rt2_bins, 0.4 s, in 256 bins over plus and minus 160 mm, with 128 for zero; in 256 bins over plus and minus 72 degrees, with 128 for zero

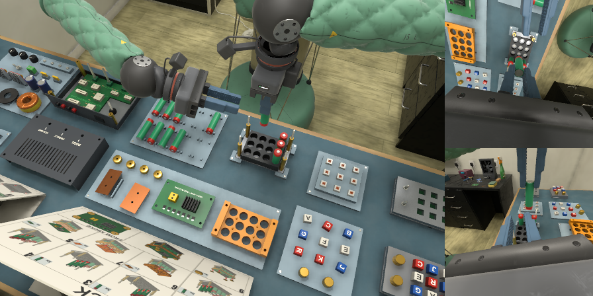R 717 72 150, -18 96 -21, 96 22 18, 23. L 728 147 197, 0 0 -100, -100 0 0, 17. Base. Camera 1134 222 698, -47 -21 -86, -38 93 -1

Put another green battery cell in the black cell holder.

0 125 117 124 112 114 144 202 132 135 128 128 128 128 255 128 128 128
